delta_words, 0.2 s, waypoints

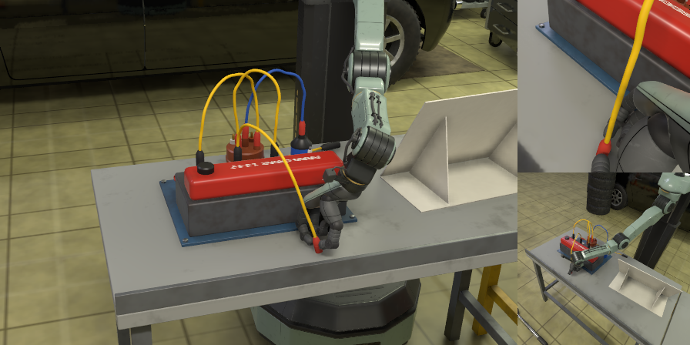R 138 833 1265, -7 93 -35, -54 26 80, 13, tips 22 34 129, 23 79 131, 8 53 90, -13 49 80. Base. Camera 843, 1 46 89, 100 -2 0

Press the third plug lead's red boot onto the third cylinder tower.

R right 1 up 1 near 1 close 7t500505500i501494500m500500500r500500500 B500500500
